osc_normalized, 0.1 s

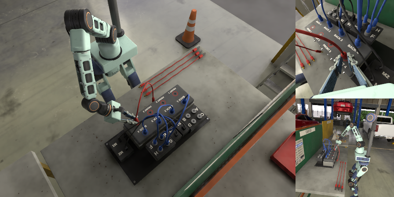R 488 -165 162, 36 52 -78, 83 -56 0, 20. Base. Camera 881 -370 1161, -39 31 -87, 63 78 -1

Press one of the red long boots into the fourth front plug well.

[-0.001, 0.003, -0.015, 0.000, 0.000, 0.000, 0.85, 0.000, 0.000, 0.000]
